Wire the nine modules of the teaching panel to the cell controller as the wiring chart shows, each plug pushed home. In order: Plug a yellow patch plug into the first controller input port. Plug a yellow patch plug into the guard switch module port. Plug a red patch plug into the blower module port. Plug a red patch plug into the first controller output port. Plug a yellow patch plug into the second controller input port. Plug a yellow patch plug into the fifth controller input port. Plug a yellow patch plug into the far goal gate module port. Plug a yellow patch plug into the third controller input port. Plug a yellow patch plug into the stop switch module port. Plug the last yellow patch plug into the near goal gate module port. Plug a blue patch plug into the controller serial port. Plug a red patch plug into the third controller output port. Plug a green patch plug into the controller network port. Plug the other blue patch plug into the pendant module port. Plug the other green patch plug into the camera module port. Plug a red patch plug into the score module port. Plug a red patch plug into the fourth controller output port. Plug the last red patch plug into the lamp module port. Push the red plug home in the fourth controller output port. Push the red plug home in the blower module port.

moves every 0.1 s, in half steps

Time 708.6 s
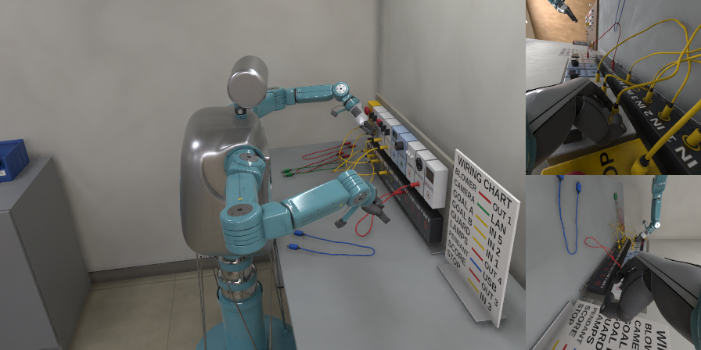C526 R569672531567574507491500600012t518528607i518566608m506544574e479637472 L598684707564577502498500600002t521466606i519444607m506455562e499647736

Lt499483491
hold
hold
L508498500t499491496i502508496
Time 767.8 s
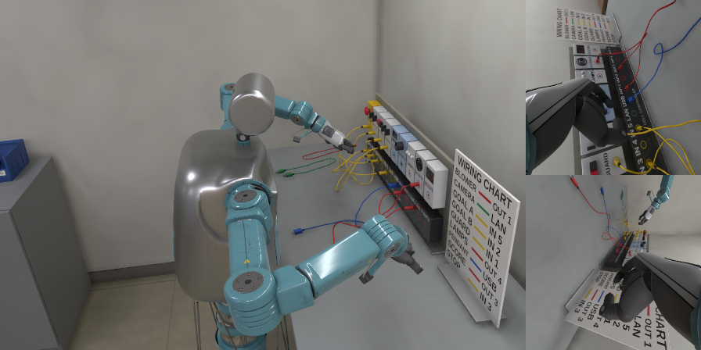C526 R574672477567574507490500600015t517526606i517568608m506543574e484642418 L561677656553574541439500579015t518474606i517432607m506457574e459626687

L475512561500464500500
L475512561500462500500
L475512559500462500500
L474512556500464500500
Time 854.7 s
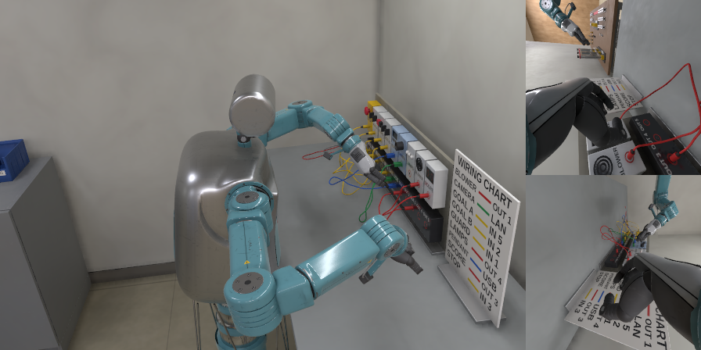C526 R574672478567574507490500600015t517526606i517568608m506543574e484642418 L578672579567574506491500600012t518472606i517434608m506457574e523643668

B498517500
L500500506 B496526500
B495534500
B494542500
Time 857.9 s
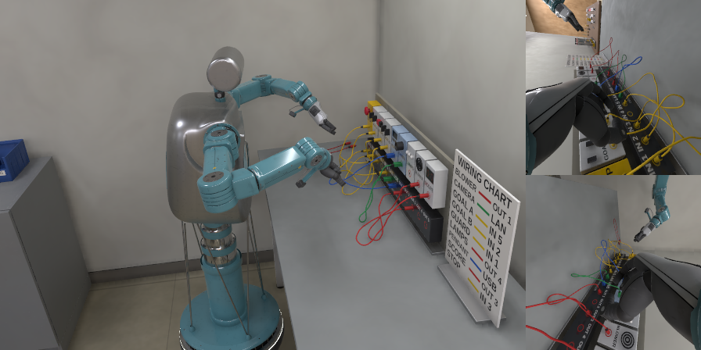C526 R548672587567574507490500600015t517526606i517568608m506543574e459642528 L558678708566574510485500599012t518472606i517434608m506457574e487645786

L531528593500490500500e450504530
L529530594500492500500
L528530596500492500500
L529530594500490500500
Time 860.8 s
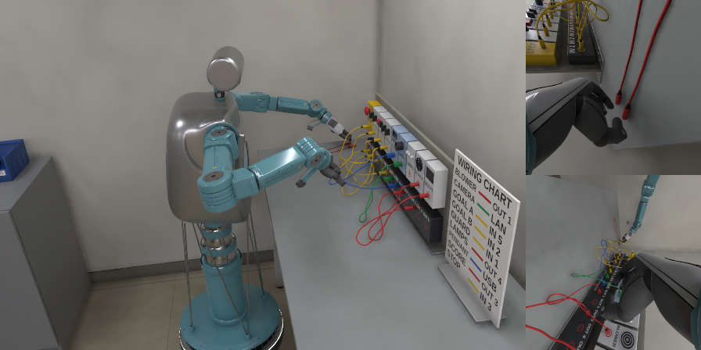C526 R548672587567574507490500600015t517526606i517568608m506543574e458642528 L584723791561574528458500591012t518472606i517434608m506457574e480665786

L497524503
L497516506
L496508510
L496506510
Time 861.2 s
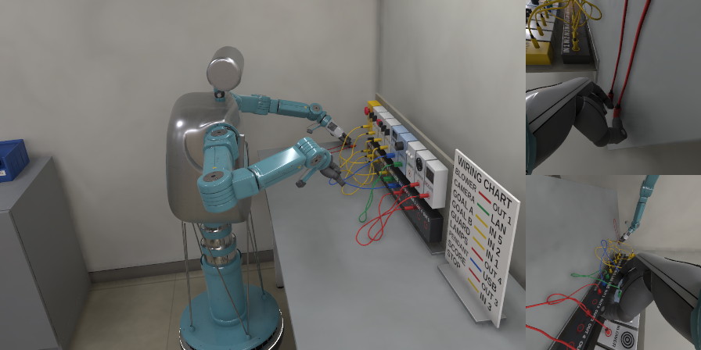C526 R548672587567574507490500600015t517526606i517568608m506543574e458642528 L583727792561574528458500591012t518472606i517434608m506457574e481667784

L495506509
L497510506
L499512501
L500510500
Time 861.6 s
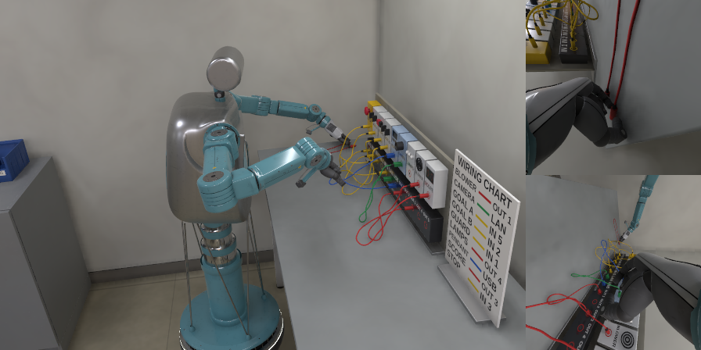C526 R548672587567574507490500600015t517526606i517568608m506543574e458642528 L582729793561574528458500591012t518472606i517434608m506457574e481668784

hold
hold
Lt500498500i500503500
Lt500496500i500505500
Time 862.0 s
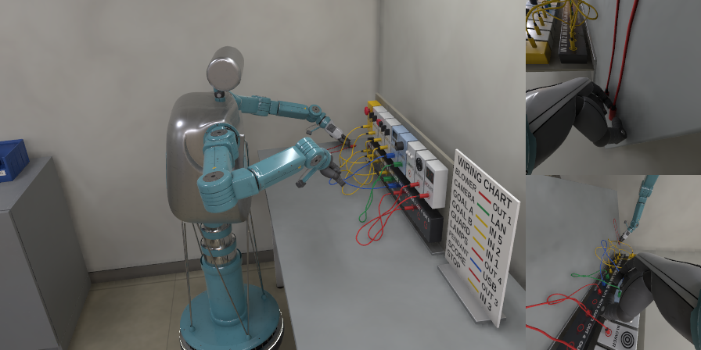C526 R548672587567574507490500600015t517526606i517568608m506543574e458642528 L582729793561574528458500591011t517472606i517434608m506457574e481668784

Li501505500
Lt501497500i501505500
Lt500498500i500505500
L500504500t500498500i500505500
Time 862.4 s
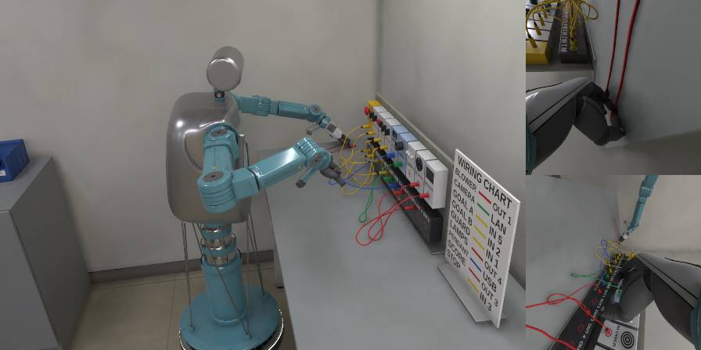C526 R548672587567574507490500600015t517526606i517568608m506543574e458642528 L582729793561574528458500591005t518468606i518440608m506457574e481668784

Lt500498500i501505500
Lt500497500i501505500
Lt501498499i501503499
Lt501492496i501508495m500500498
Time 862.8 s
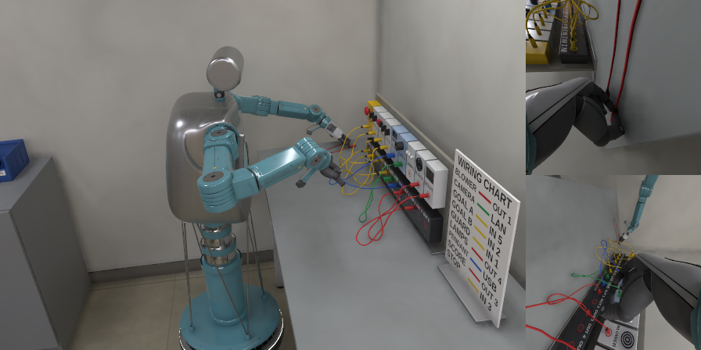C526 R548672586567574507490500600015t517526606i517568608m506543574e458642528 L583728793561574528458501591002t517466607i519442608m506457574e481668784

Lt502487492i503513491m500500497
Lt502485492i503514491m500500497
Lt502484491i503516490m500500497
Lm500500497
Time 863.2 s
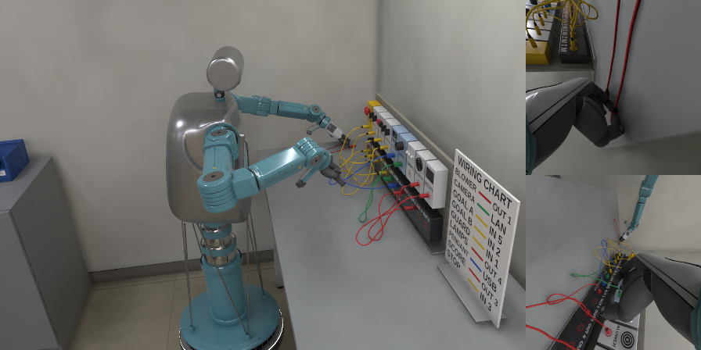C526 R548672587567574507490500600015t517526606i517568608m506543574e459642528 L583728793561574528458500591002t518466606i518442608m506457571e481668784

Lm500500497
L499506501500500503500m500500497
hold
Lm500500497
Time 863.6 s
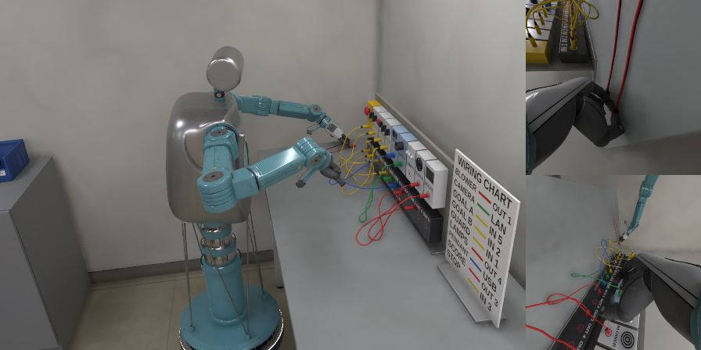C526 R548672587567574507490500600015t517526606i517568608m506543574e458642528 L583728793561575528458500591001t518466606i520443608m506457566e482668783

hold
hold
L497492500m500499498
L496474499
L493448496501502499500t502486492i502514491m500499498
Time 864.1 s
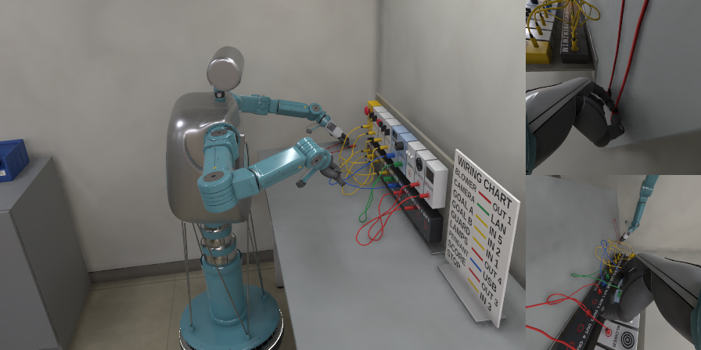C526 R548672587567574507490500600015t517526606i517568608m506543574e459642528 L582726793560575528458500591002t518466606i520443608m506456564e480666785

L483434492501504499500t501490495i500511494m500499498
L471428487500508500500t501493497i501508496
L461430483499510501500t501492496
L458430480499510501500i502508495
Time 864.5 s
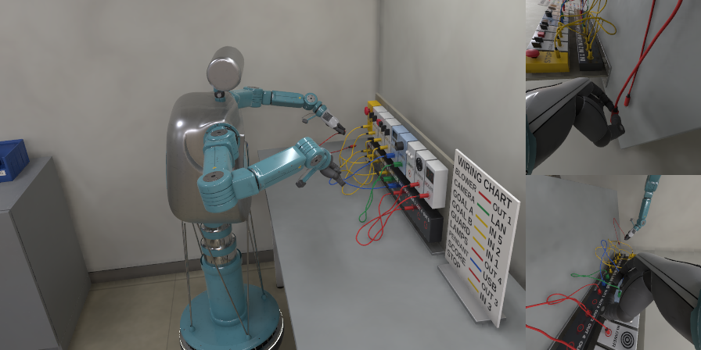C526 R548672587567574507490500600015t517526606i517568608m506543574e458642528 L577711790562574525462499593002t518466607i519443608m506455562e472658792

L457430478500512500500t501490494i502510494m500500501
L456432477500512500500t501488494i502511493
L457432478497512500500t501487493i502513492
L457432478499512501500t501485492i501514491
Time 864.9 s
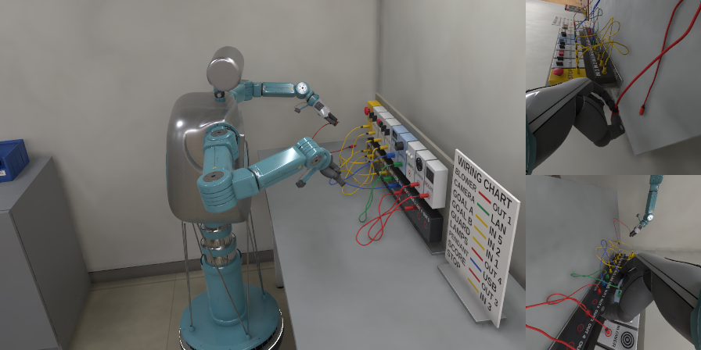C526 R548672587567574507490500600015t517526606i517568608m506543574e458642528 L567697785564574520470500595002t518466606i521443608m506455563e462650796

L458430477500512500500t502484491i501515490
L458430477500510500500
L458432477500510500500
L461432477500510500500
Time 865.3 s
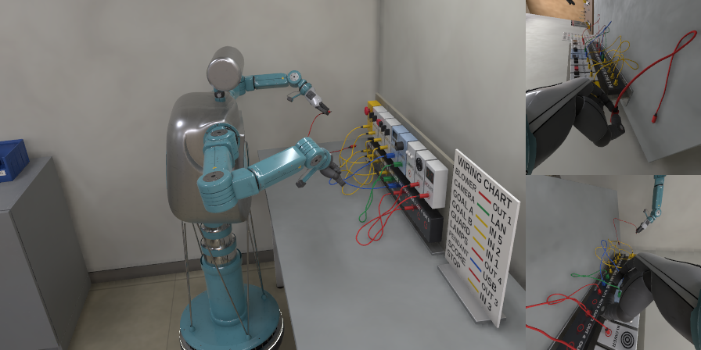C526 R548672587567574507490500600015t517526606i517568608m506543574e458642528 L558682780565574516477499597002t518466607i518443608m506455563e453645798

L463430475499510501500
L461430474499510501500
L463430473499510499500
L463430473499508499500
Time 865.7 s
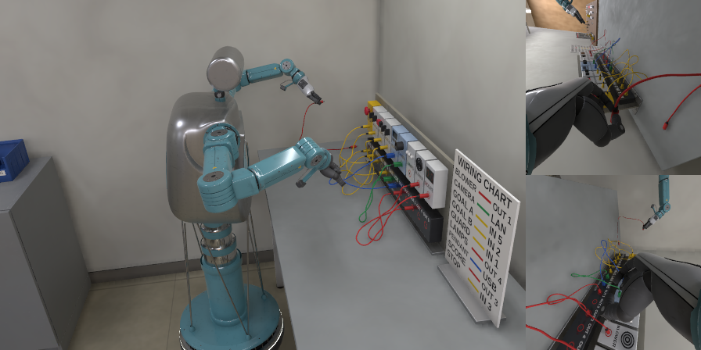C526 R548672587567574507490500600015t517526606i517568608m506543574e458642528 L550666775566574511484500599002t519466607i518443608m506455563e448642799

L463430473499508501500
L464430474499508501500t501485491i503514491
L465430473500508500500t501484490i503515490
L464430471500508500500
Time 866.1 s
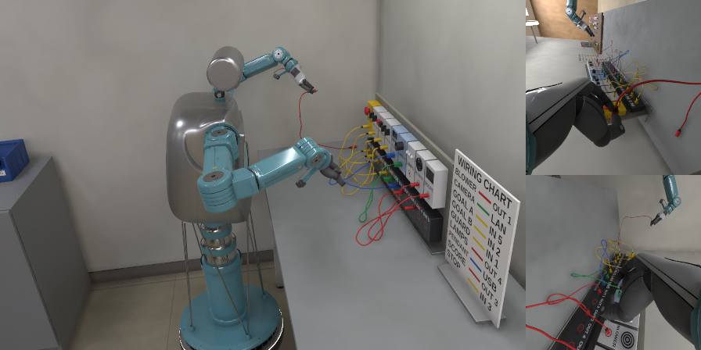C526 R548672587567574507490500600015t517526606i517568608m506543574e458642528 L542651769567574507490500599002t519466607i519443608m506455563e445640799

L463430473499510501500t500487493i502512493
L464432471499510501500t500492495i501508495m500500499
L467432468500508500500t501491495i501509494
L468432464500508500500t501492496i501508495
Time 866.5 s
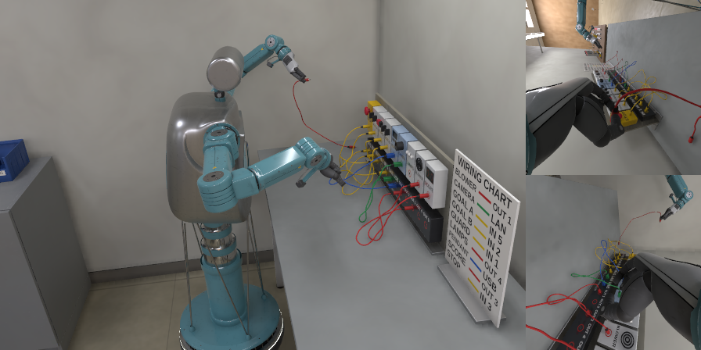C526 R548672587567574507490500600015t517526606i517568608m506543574e459642528 L534636762567574503496500600002t518466606i519443608m506455562e447638799

L469434460500510500500t501493496
Re500502500 L472436454500512500500e537482496
L476438450500512500500m500500501e542478490
L480442445499512501500e549476489
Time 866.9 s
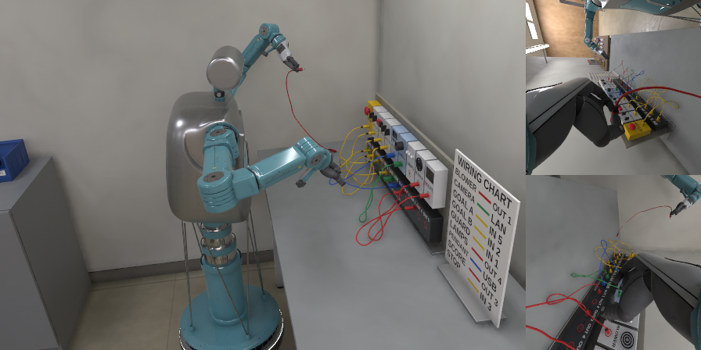C526 R548672587567574507490500600015t517526606i517568608m506543574e459642528 L528622752567574498504500600002t518466606i519443608m506455562e455635798

L484446441499512501500
L487446435500512500500
L487448435500512500500
L487450435500512500500
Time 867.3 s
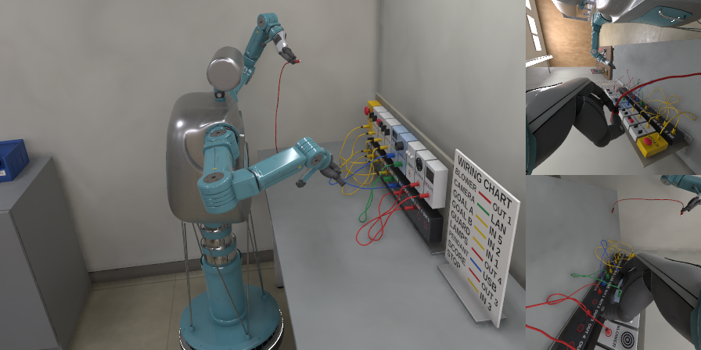C526 R548672587567574507490500600015t517526606i517568608m506543574e459643528 L524611739566575492513500599002t518466606i519443608m506455563e467629794

L490454438500512500500
L492462451500510500500
L495472465499506499500
L495486482499504499500
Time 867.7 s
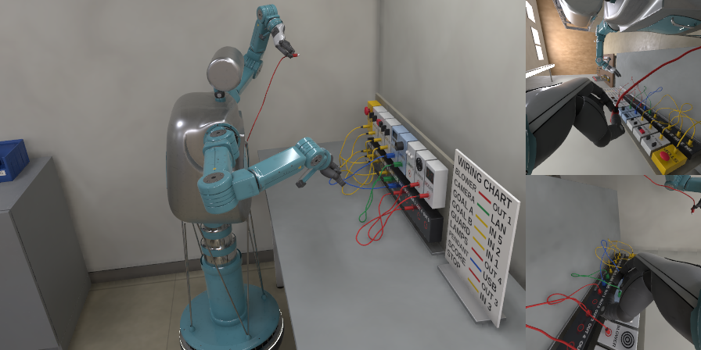C526 R548672587567574507490500600015t517526606i517568608m506543574e459643528 L522602728565575487520500598002t518466606i519443608m506455563e476622789

hold
L500500500
hold
hold
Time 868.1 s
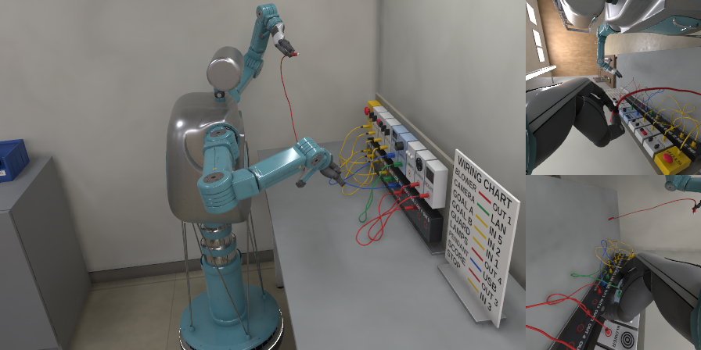C526 R548672587567574507490500600015t517526606i517568608m506543574e459643528 L522602727566574486521500598002t518466606i519443608m506455563e476622789

hold
hold
hold
hold
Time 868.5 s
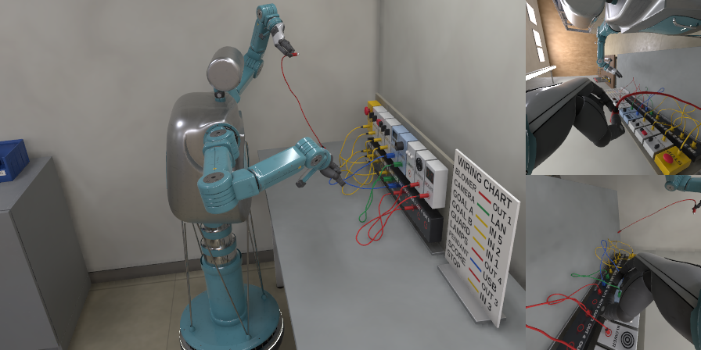C526 R548672587567574507490500600015t517526606i517568608m506543574e459643528 L522602727566574486521500598002t518466606i519443608m506455563e476622789

hold
hold
hold
hold
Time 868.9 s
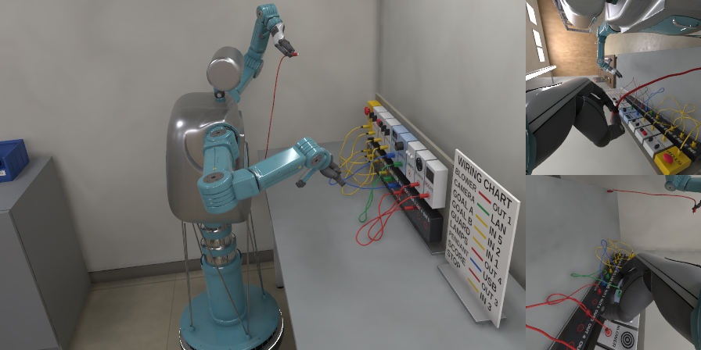C526 R548672587567574507490500600015t517526606i517568608m506543574e459643528 L522602727566574486521500598002t518466606i519443608m506455563e476622789

hold
hold
hold
hold
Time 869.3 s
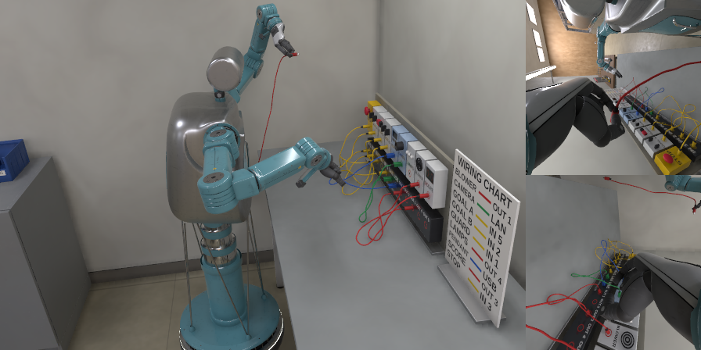C526 R548672587567574507490500600015t517526606i517568608m506543574e459643528 L522602727566574486521500598002t518466606i519443608m506455563e476622789

hold
hold
hold
hold
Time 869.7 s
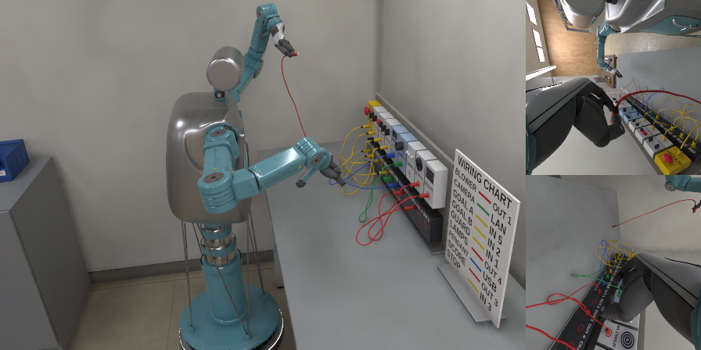C526 R548672587567574507490500600015t517526606i517568608m506543574e459643528 L522602727566574486521500598002t518466606i519443608m506455563e476622789

hold
hold
hold
hold
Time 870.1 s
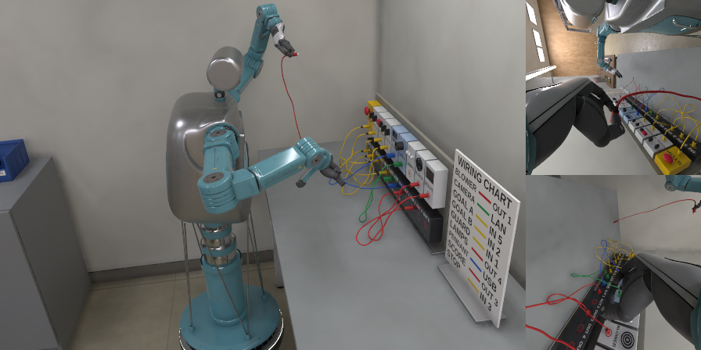C526 R548672587567574507490500600015t517526606i517568608m506543574e459643528 L522602727566574486521500598002t518466606i519443608m506455563e476622789

hold
hold
hold
hold
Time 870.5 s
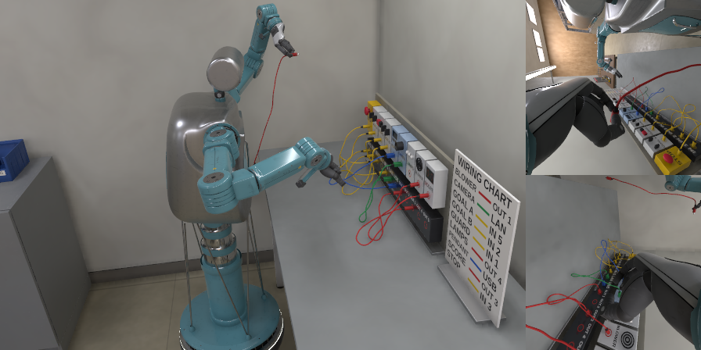C526 R548672587567574507490500600015t517526606i517568608m506543574e459643528 L522602727566574486521500598002t518466606i519443608m506455563e476622789

hold
hold
hold
hold
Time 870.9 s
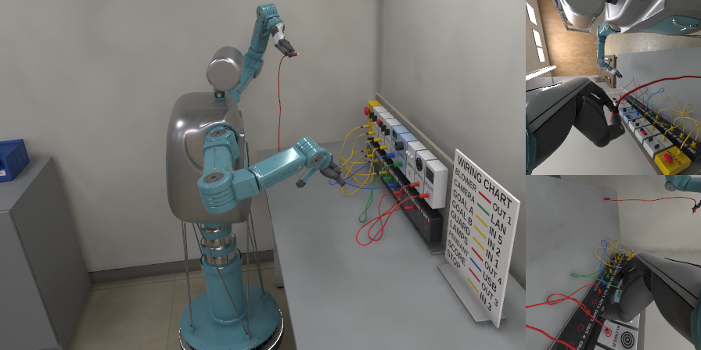C526 R548672587567574507490500600015t517526606i517568608m506543574e459643528 L522602727566574486521500598002t518466606i519443608m506455563e476622789

hold
hold
hold
hold
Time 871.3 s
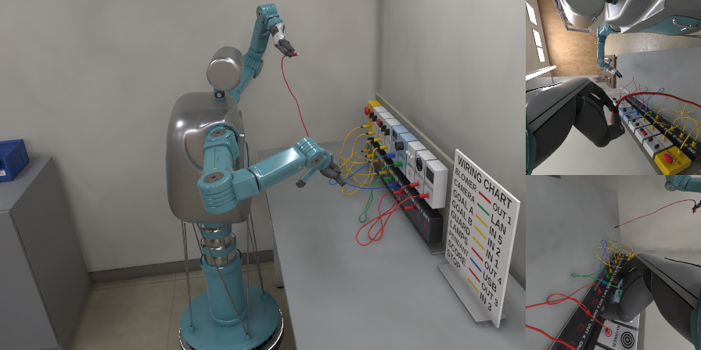C526 R548672587567574507490500600015t517526606i517568608m506543574e459643528 L522602727566574486521500598002t518466606i519443608m506455563e476622789

hold
hold
hold
hold
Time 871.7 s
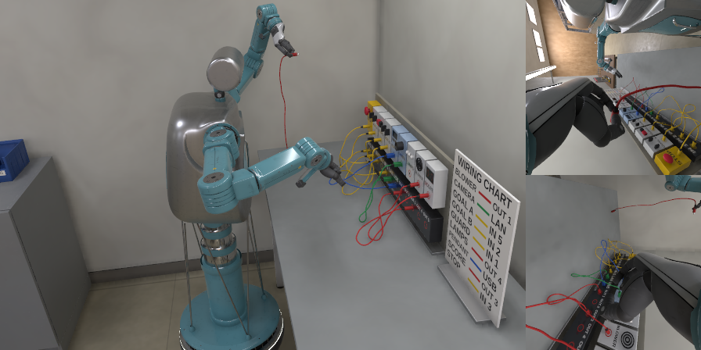C526 R548672587567574507490500600015t517526606i517568608m506543574e459643528 L522602727566574486521500598002t518466606i519443608m506455563e476622789

hold
hold
hold
hold
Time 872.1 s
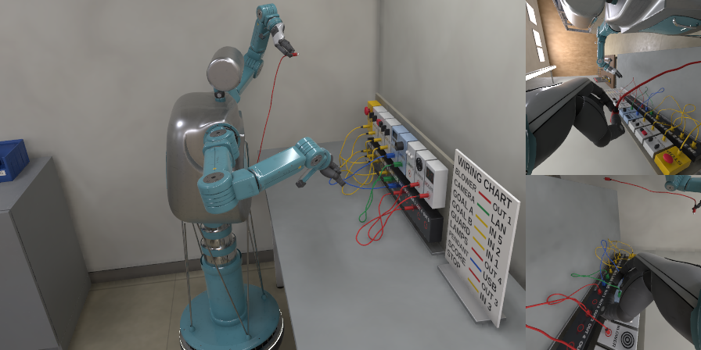C526 R548672587567574507490500600015t517526606i517568608m506543574e459643528 L522602727566574486521500598002t518466606i519443608m506455563e476622789

hold
hold
hold
hold
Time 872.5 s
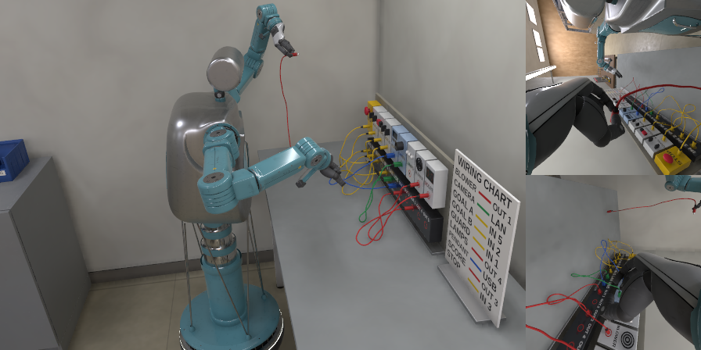C526 R548672587567574507490500600015t517526606i517568608m506543574e459643528 L522602727566574486521500598002t518466606i519443608m506455563e476622789

hold
hold
hold
hold
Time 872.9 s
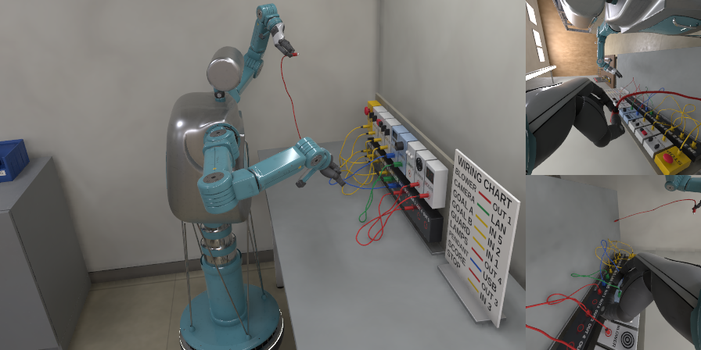C526 R548672587567574507490500600015t517526606i517568608m506543574e459643528 L522602727566574486521500598002t518466606i519443608m506455563e476622789

hold
hold
hold
hold
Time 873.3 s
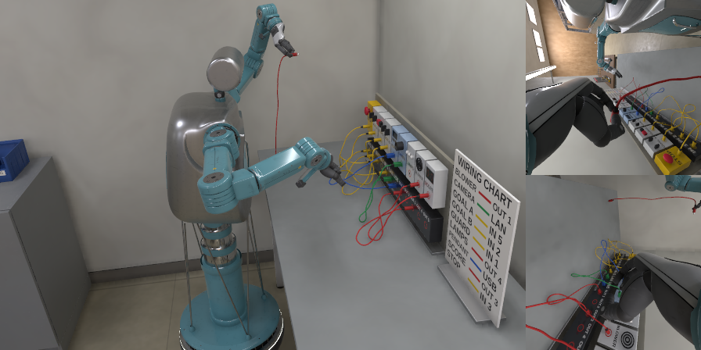C526 R548672587567574507490500600015t517526606i517568608m506543574e459643528 L522602727566574486521500598002t518466606i519443608m506455563e476622789

hold
hold
hold
hold
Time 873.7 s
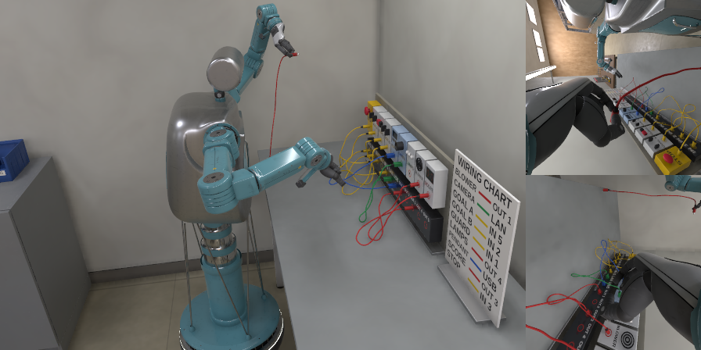C526 R548672587567574507490500600015t517526606i517568608m506543574e459643528 L522602727566574486521500598002t518466606i519443608m506455563e476622789

hold
hold
hold
hold
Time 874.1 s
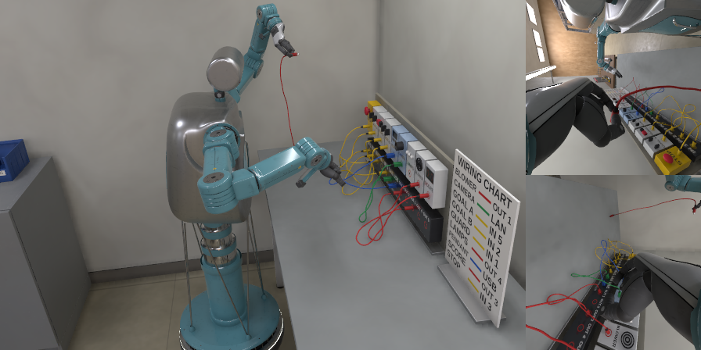C526 R548672587567574507490500600015t517526606i517568608m506543574e459643528 L522602727566574486521500598002t518466606i519443608m506455563e476622789

hold
hold
hold
hold
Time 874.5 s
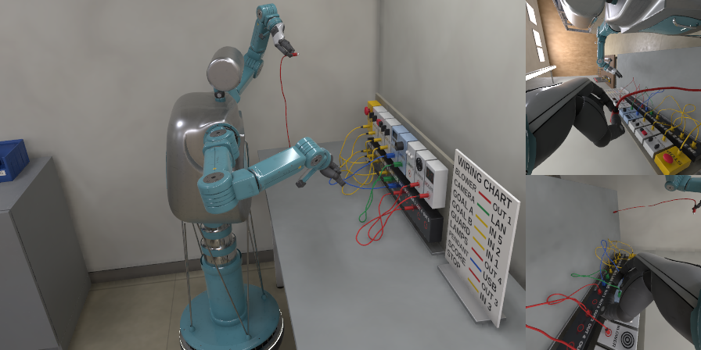C526 R548672587567574507490500600015t517526606i517568608m506543574e459643528 L522602727566574486521500598002t518466606i519443608m506455563e476622789

hold
hold
hold
hold
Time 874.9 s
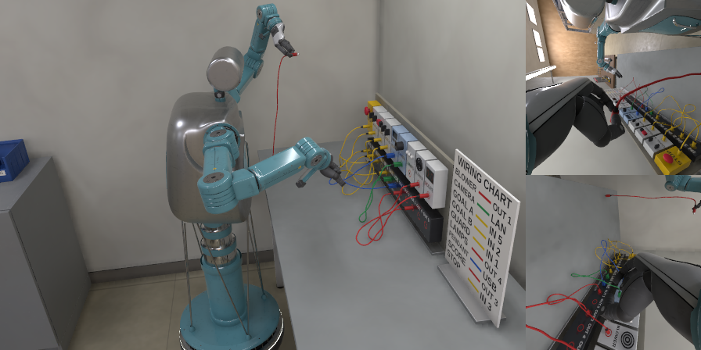C526 R548672587567574507490500600015t517526606i517568608m506543574e459643528 L522602727566574486521500598002t518466606i519443608m506455563e476622789

hold
hold
hold
hold
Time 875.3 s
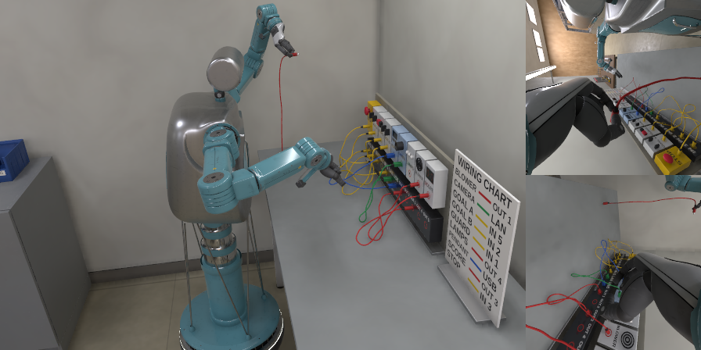C526 R548672587567574507490500600015t517526606i517568608m506543574e459643528 L522602727566574486521500598002t518466606i519443608m506455563e476622789

hold
L501516493
L502536486
L502552480
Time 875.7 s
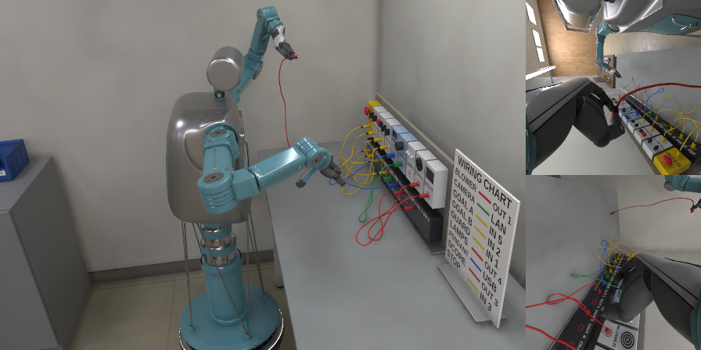C526 R548672587567574507490500600015t517526606i517568608m506543574e459643528 L522605725566574486521500598002t518466606i519443608m506455563e475624790

L502558477499500501500
L501554479
L500542483t500492496
L500524492
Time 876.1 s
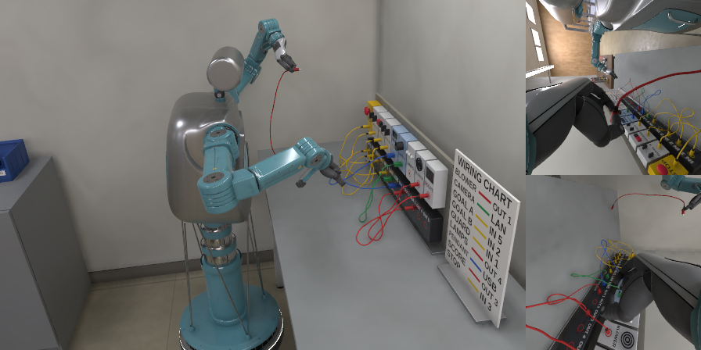C526 R548672587567574507490500600015t517526606i517568608m506543574e459643528 L523616721565574486520500598002t518466606i519443608m506455563e472629792

hold
hold
L500500500
hold
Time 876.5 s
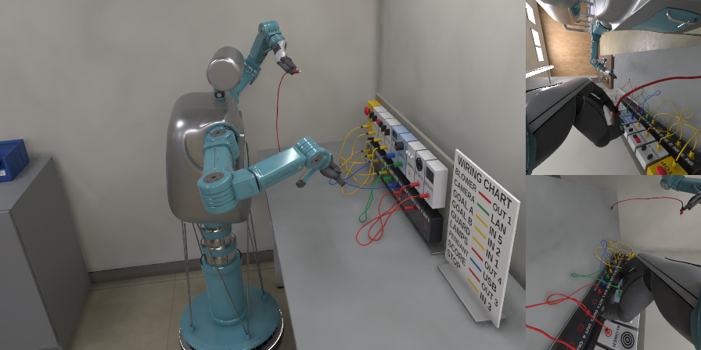C526 R548672587567574507490500600015t517526606i517568608m506543574e459643528 L523618721565574486521500598002t518466606i519443608m506455563e472630792

B500499500
B500496500
B500490500
B500483500
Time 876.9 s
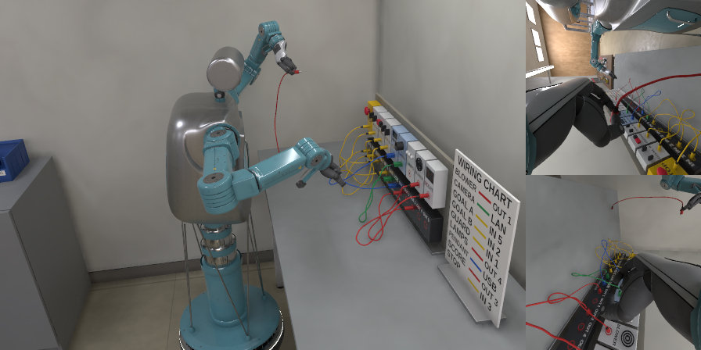C526 R548672585567574507490500600015t517526606i517568608m506543574e459643526 L523618719565574486521501598002t518466606i519443608m506455563e472630790

B500475500
B500468500
B500462500
B500456500
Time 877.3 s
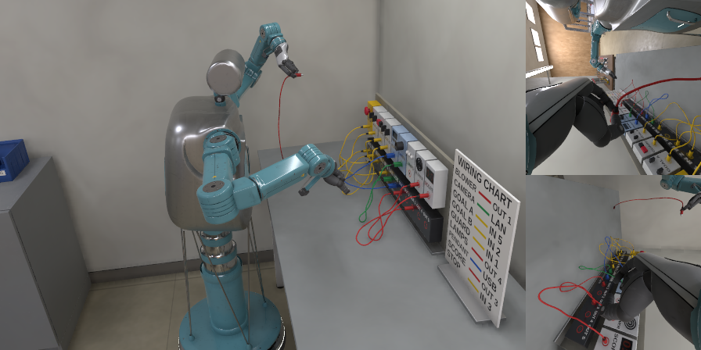C526 R550672571567574507490500600015t517526606i517568608m506543574e460643512 L524618705565574486521501598002t518466606i519443608m506455563e473630777

B500450500
B500445500
B500440500
B500437500
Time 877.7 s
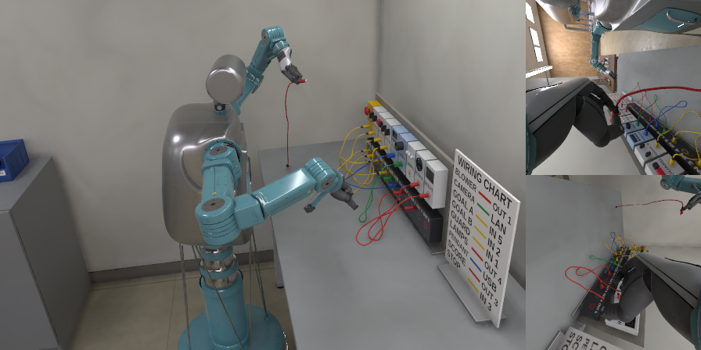C526 R552672547567574507490500600015t517526606i517568608m506543574e462643488 L526618681565574486521501598002t518466606i519443608m506455563e476630753

B500434500
B500432500
B500431500
B500430500
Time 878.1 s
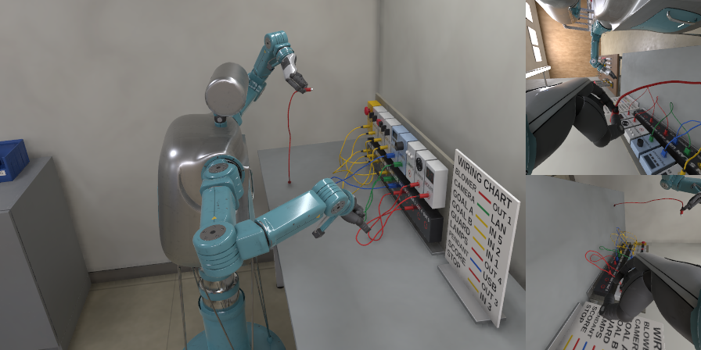C526 R555672517567574507490500600015t517526606i517568608m506543574e465643458 L529618651565574486521500598002t518466606i519443608m506455563e478630723

B500430501
B500431501
B500433500
B500436500
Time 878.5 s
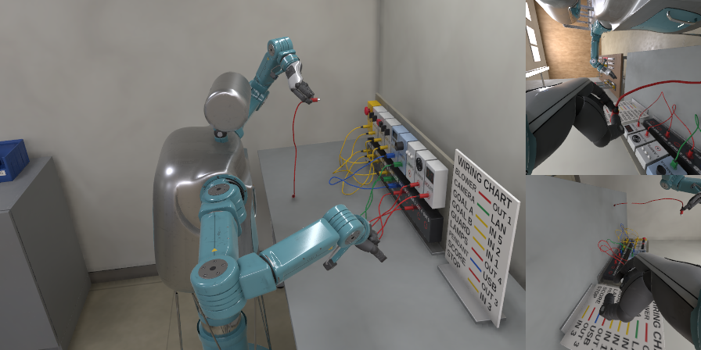C526 R558672486567574507490500600015t517526606i517568608m506543574e468643427 L532618620565575486521500598002t518466606i519443608m506455563e481630692

B500439500
B500443500
B500448500
B500454500
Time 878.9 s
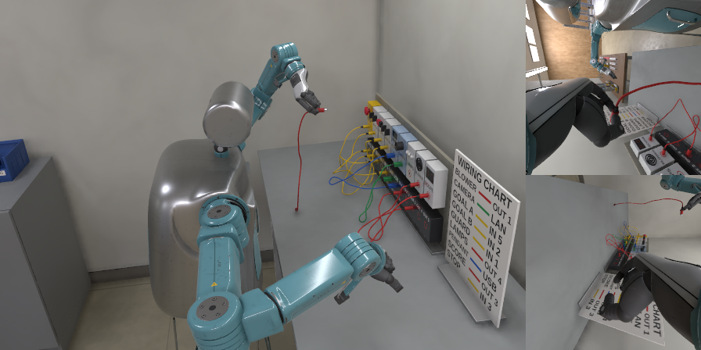C526 R560672461567574507490500600015t517526606i517568608m506543574e470643402 L534618595565575486521500598002t518466606i519443608m506455563e483630667

B500460500
B500466500
B500472500
B500479500
